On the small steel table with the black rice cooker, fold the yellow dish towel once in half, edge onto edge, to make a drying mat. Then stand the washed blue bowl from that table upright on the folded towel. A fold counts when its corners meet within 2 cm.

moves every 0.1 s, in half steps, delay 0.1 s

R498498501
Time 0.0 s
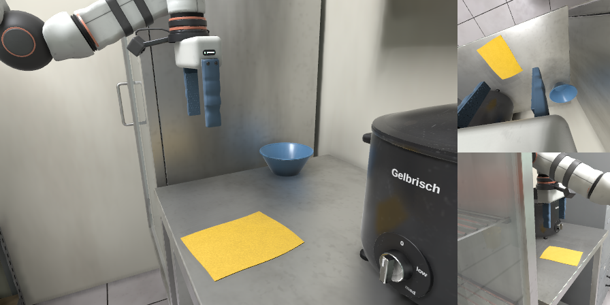C517 R482527388500600500461500592096e419493376

R498500497500492500500
R499504487500480500500
R501506476500464500500
R504510465500448500500
R505512459499438498500
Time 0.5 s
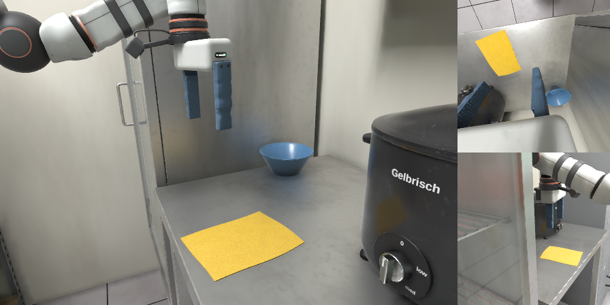C517 R482528384499600500442500582096e419493373

R506512456499434498500
R504510457500434500500
R504510457502434499500
R506512456501434497500
R506512456499434498500
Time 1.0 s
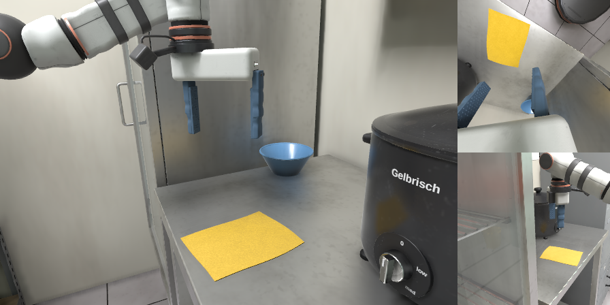C517 R484531372500600500405500532096e420495363

R506512456500434500500
R506512456500434500500
R504512457500436500500
R504510460502438499500
R503508467501448497500
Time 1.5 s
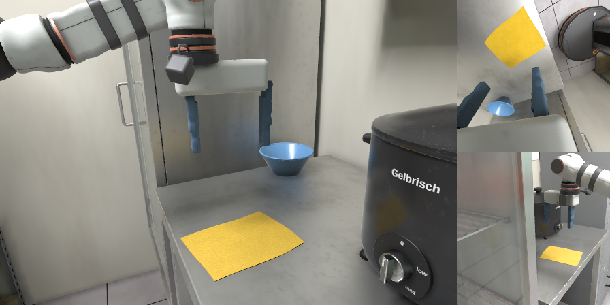C517 R486535360499600500405499470096e421495352

R501506476499462498500
R502502487500480500500
R500500496500492500500
hold
hold
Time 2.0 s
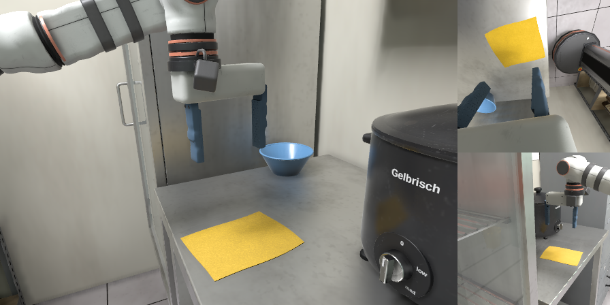C517 R487537355500600500415500447096e421494347

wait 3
R498498504
hold
R497498502
hold
hold
R498500501
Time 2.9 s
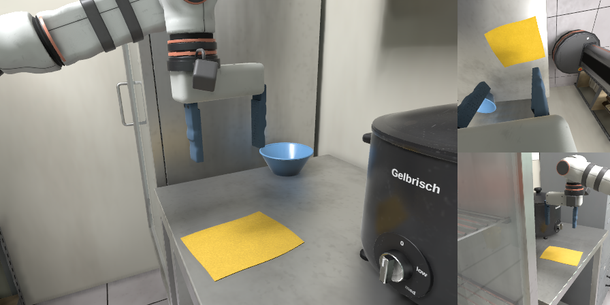C517 R487536355500600500415500447096e421495347

R498508501e501510497
R497524502e501526497
R497538502e499538498
R498548501e500542500
R498550501e500542500
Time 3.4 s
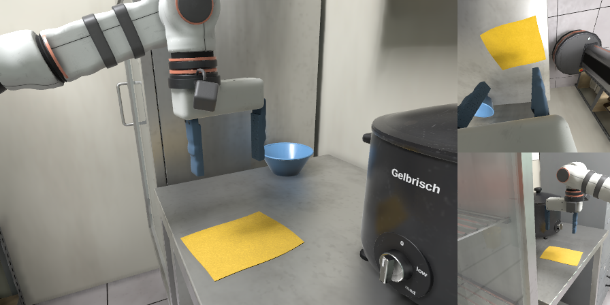C517 R487543355500600500415500447096e421500347

R498544501e499540498
R498536501e501538497
R498536501e501538497
R498536501e501540497
R498532501e501540497
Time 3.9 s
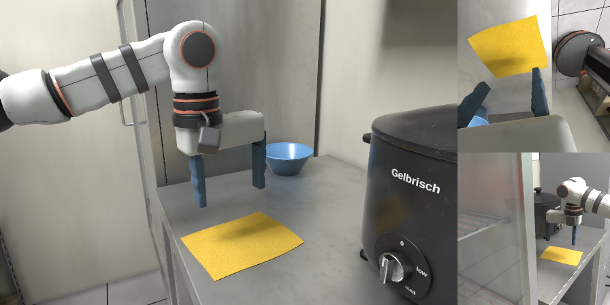C517 R487555355500600500415500447096e420511347

R498520501e502532496
hold
hold
hold
hold
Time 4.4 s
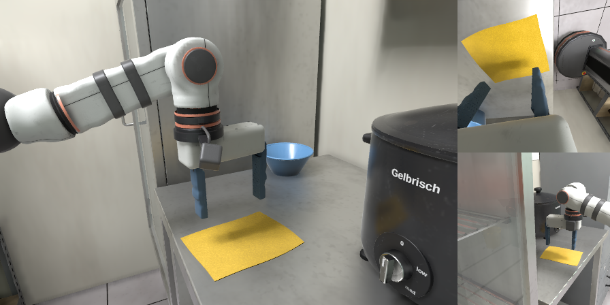C517 R487559355500600500415500447096e421517347

hold
R498514501
R498528501
R498540501498502501500
R501546502
R501538502498500501500
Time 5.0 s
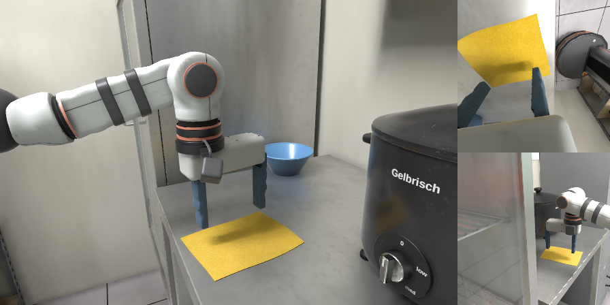C517 R487564355499600500415499448096e420518348

R498526501
R498520501500500500500
R498516501500500500488
hold
R498510501498500501476
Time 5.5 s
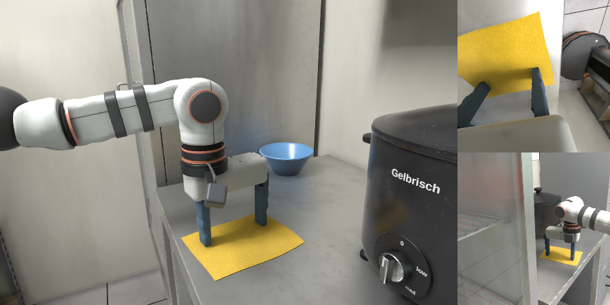C517 R488571355499600500415499448096e421518350

R498508501499500503500
R496508500499500503488
R498508501
R498508501499500503488
hold
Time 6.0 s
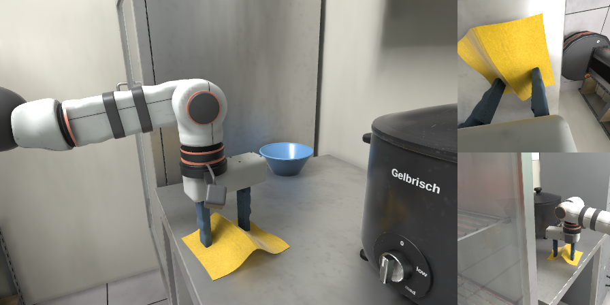C517 R488572355500600500415500448060e421518350

R498508501499500503488
hold
R497508502498500501488
R498510504
R499510503501500502488
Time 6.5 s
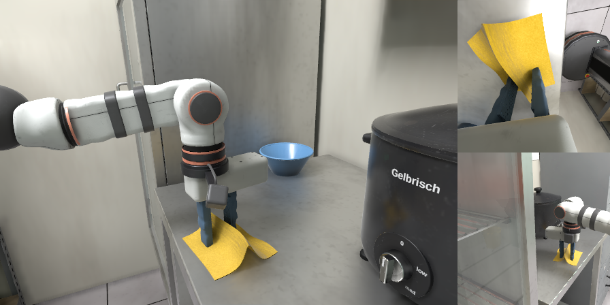C517 R488572355500600500415500448024e421518350

hold
R498510501499500503488
R498510501498500501500
R497510502
hold
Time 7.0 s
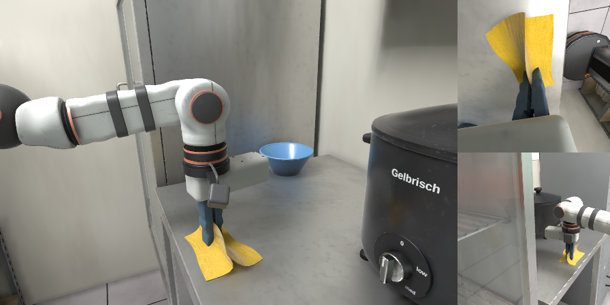C517 R489572356500600500415500448003e421517351

R497506502
R497494502
R497478502
R496460500
R494450499
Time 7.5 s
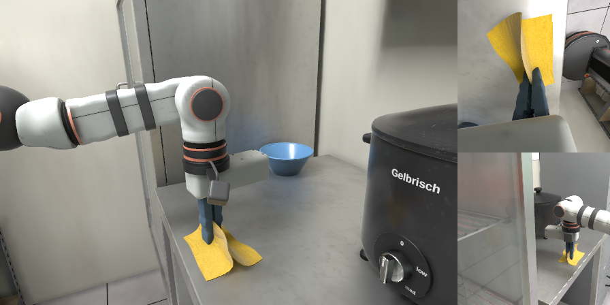C517 R489570356500600500415500448003e421517350

R494456499
R494466499
R496482500
hold
R498498501
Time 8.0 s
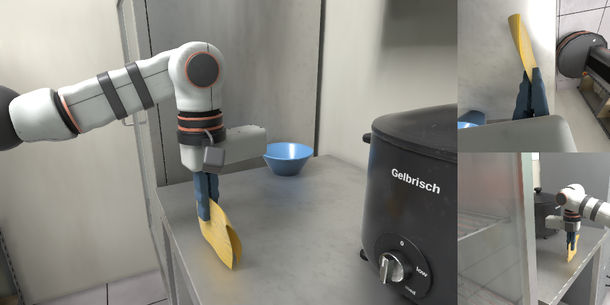C517 R488560355500600500415500448003e421517348

hold
hold
hold
hold
hold
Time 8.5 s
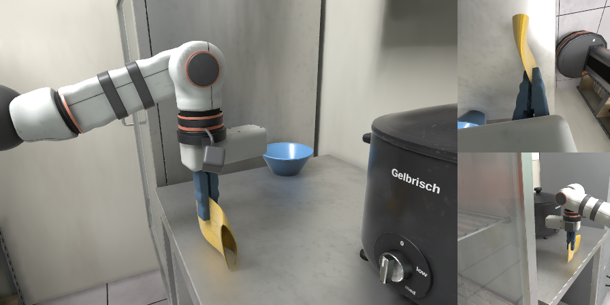C517 R488560355500600500415500448003e421517348

hold
R514508510502500499500
R528516518
R533524522
R533532522
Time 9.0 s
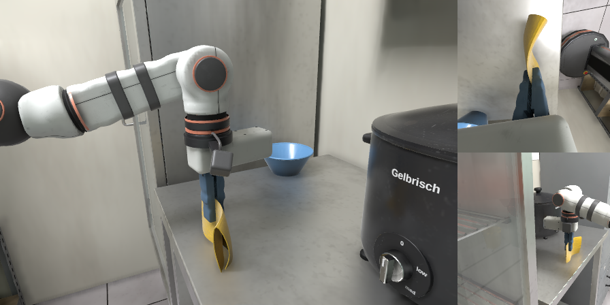C517 R491562357499600501415500448003e424515351

R527532521
R524530516
R516526511
R510520508501500497510
R503510505501500497509
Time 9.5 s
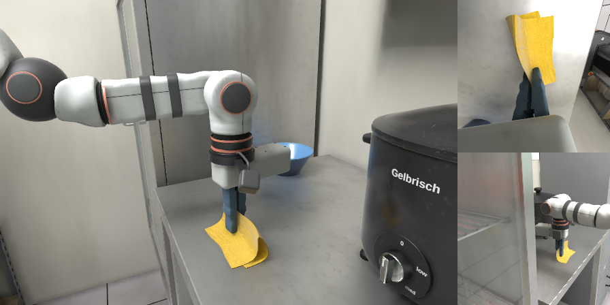C517 R498570361499600500415499448003e431509359

R499500503499500498516
hold
R498498501500500500517
hold
R498496501502500499509
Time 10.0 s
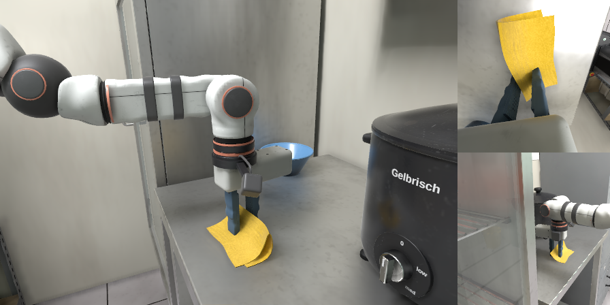C517 R499571362500600500415500448029e432509360

hold
R496496500500500500510
R496496500
R498494501
hold
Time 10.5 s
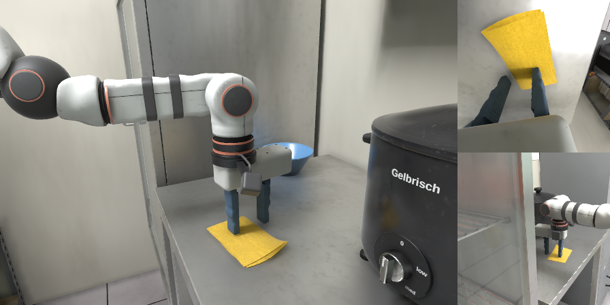C517 R499571362500600501415500448048e431509359

hold
hold
R497478502
R499458506499500498500
R505444523503498493500
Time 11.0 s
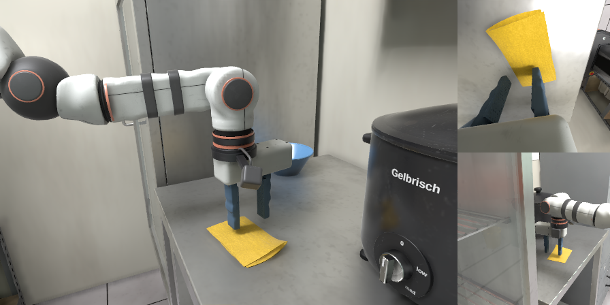C517 R499567362500600501415501448048e431509359

R510438546508494490497
R517438569514490484500
R523440587516488481495
R525442593517488478500
R525442593517488478500
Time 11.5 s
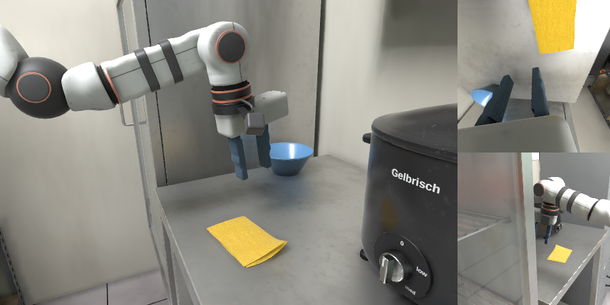C517 R504551379514598512420518442043e430509363

R525440593517488478500
R525440593518488480496
R524442591518488480500
R521446583516488481500
R514456564511490484500
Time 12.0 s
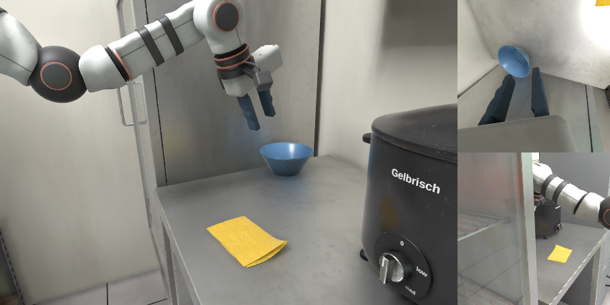C517 R511535404530591529433542438039e431505375

R509470544509494488500
R503484524
hold
hold
hold
R498502501
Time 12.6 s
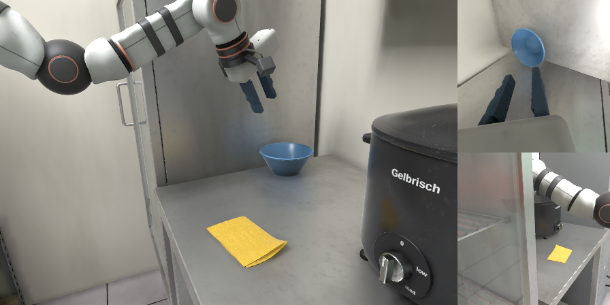C517 R513530412535587535439550438039e431503379

R498514501e501516497
R497530499e502534499
R497544499e499544498
R498552501e499544498
R497548502e499544498
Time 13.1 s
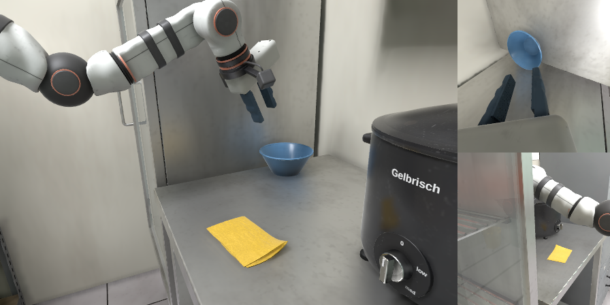C517 R513536412535587535439550438039e431509379

R497542502e500542500
R497540502e500542500
R497540502e500542500
R497534499e502540499
R497522499e504534500
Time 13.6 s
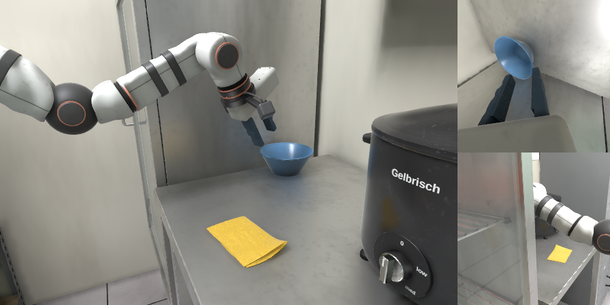C517 R513549412535587535439550438039e430521379

R498508501
hold
hold
hold
hold
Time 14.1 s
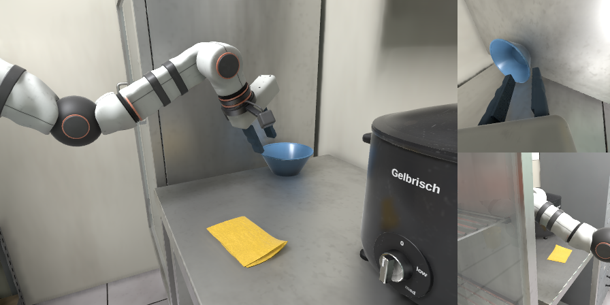C517 R513552412535587535439550438039e431525379

R504516507500500500497
R513534513
R518542517502498499500
R519546519
R517542516
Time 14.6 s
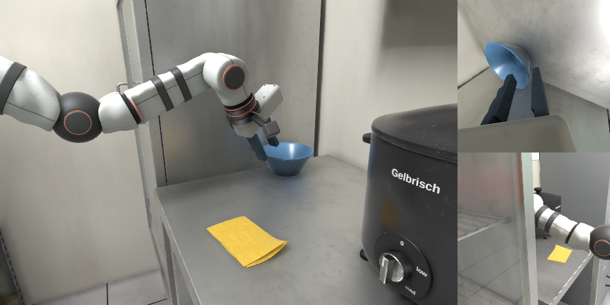C517 R516558414535587536439550438036e432523380

R513534513499500498483
R510514513
R507498512501500497488
R505492509
R504492507500500500500
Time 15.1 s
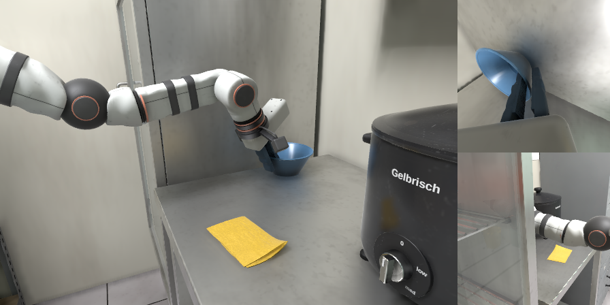C517 R520565418535587536440550438008e435518382

hold
R499498503
hold
R498498501500500500492
hold
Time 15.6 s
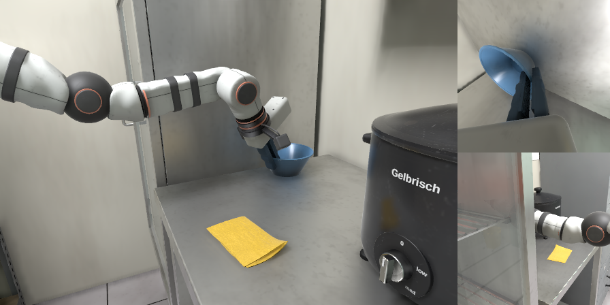C517 R521565419535587536440550438009e436516382

hold
hold
R496490498
R493472493
R494460490
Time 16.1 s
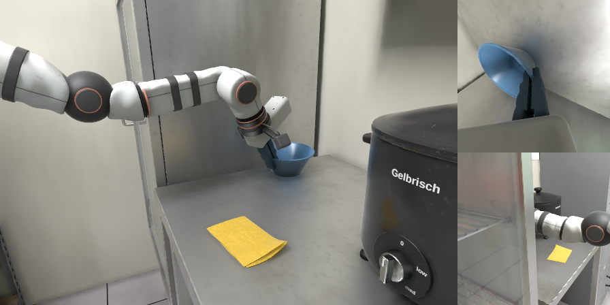C517 R521564419535587536439550438003e436516382

R492458491
R494468494
R496484498
hold
hold
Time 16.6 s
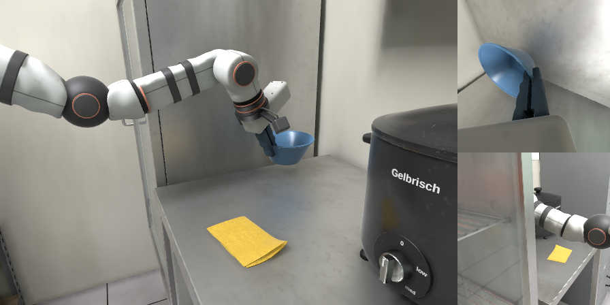C517 R520556416535587536439550438003e436517381

hold
R488498484501510497500
R478498464501522497500
R466500441500532500500
R457500423498542501500
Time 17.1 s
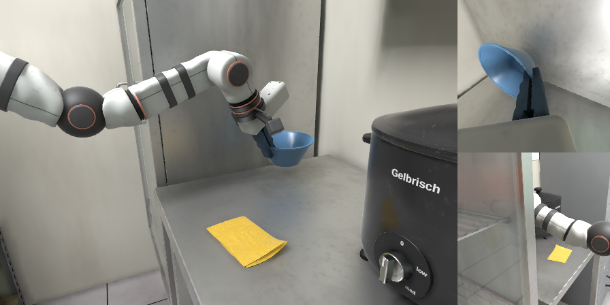C517 R518556413538586533435551443003e432523380

R451500413500548500500
R449500409500550500500
R449500409498550501500
R449500409497550502500
R448500408498552501500
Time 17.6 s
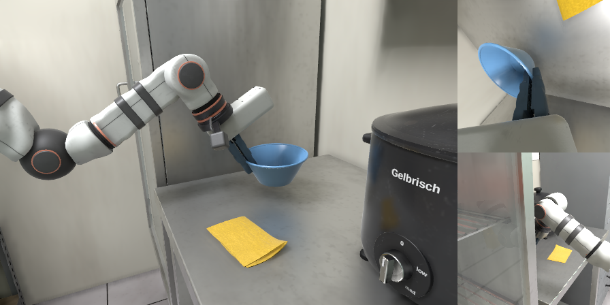C517 R506556389549586515417551477003e419539372

R448500408498552501500
R451502413498550501500
R454508422498544501500
R466522446498530501500
R482534471498514501500
